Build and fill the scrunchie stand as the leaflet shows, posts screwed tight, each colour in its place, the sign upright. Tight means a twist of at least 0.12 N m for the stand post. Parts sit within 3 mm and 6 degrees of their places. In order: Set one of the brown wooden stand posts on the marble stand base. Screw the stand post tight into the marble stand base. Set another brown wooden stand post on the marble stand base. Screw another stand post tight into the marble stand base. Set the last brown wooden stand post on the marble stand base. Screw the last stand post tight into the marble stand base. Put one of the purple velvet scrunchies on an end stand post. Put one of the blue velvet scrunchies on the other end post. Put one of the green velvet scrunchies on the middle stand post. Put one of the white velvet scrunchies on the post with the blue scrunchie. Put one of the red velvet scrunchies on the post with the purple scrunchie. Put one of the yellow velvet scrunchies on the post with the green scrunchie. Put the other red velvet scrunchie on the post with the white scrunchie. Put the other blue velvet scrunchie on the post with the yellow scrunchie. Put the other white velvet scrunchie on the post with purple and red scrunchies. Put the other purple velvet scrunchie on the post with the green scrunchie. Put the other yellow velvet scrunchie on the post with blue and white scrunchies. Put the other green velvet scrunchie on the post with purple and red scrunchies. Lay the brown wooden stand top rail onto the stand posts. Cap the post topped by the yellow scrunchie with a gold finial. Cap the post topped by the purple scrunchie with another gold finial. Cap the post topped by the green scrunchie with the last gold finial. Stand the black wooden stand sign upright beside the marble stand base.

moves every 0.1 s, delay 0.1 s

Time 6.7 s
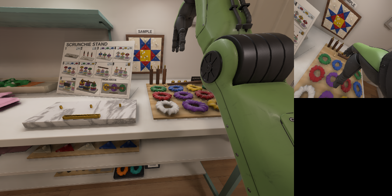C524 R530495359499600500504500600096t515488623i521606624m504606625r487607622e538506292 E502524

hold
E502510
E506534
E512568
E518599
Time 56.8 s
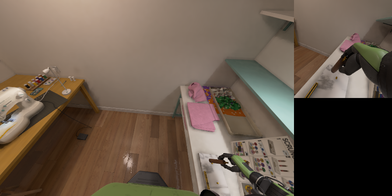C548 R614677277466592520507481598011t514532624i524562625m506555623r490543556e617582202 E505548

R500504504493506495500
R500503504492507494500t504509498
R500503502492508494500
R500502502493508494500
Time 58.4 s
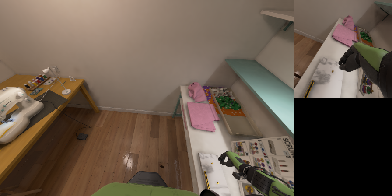C548 R615678278488599502529502596000t515541624i524552626m506551626r490540566e621575206 E505548

Rt502519493i498490496m499491495r500500497
Rt502522491i498489496m499489495r500500497
Rm499490495r500500497
Rr500500497
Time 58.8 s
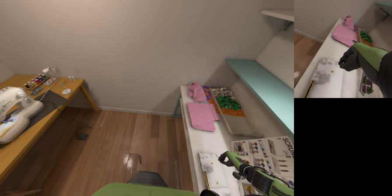C548 R615678278488599502529502596000t515545623i524551625m505549625r490540563e621575206 E505548

Rr500500497
Rt502518492r500500497
Rr500501497
Rr500501497
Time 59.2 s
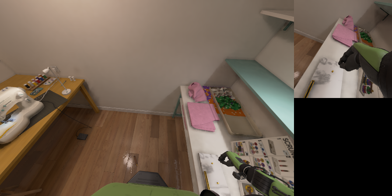C548 R615678278488599502529502596000t515545623i524551625m506549625r490541559e621575206 E505548

hold
Ri497491496r500501498
hold
Rr500502499
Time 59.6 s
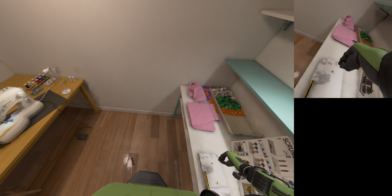C548 R615678278488599502529502596000t515545623i524551625m506549625r490542556e621575206 E505548

hold
hold
hold
hold
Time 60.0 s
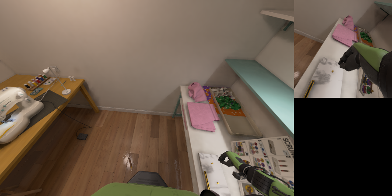C548 R615678278488599502529502596000t515545623i524551625m506549625r490543556e621575206 E505548

hold
hold
hold
hold
